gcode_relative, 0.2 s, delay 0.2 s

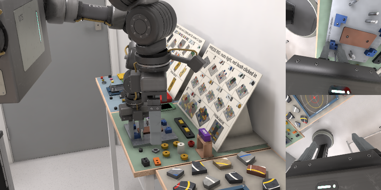R 488 -385 343, 0 0 -100, 0 -100 0, 110. L 411 152 27, 0 0 -100, 97 26 0, 23. Base. Camera 495 -1078 699, -4 92 -39, 100 2 -5

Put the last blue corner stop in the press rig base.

T2 G91 G1 X0.2 Y-0.2 Z-0.5 A0.0 B0.0 C0.0 S38.2
